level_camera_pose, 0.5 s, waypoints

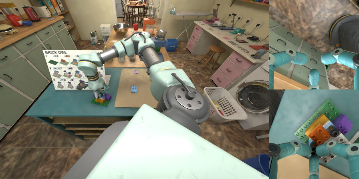R -225 487 365, -2 100 -1, -1 1 100, 10, tips 0 -14 132, 10 6 132, -11 6 132. L -521 340 -223, 0 100 0, 41 0 91, 27, tips 0 22 133, 18 -11 133, -18 -10 133. Base. Head -54 50. Camera 1433, 0 77 64, 100 0 0
R444622341498600499499501600010t500500500i500500500m500500500 L370585194500600500541500591027t500500500i500500500m500500500 B500500500 E500500

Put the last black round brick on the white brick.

R443623341498600499500501600000t500503498i494498496m505498497 Li500501500 E501500
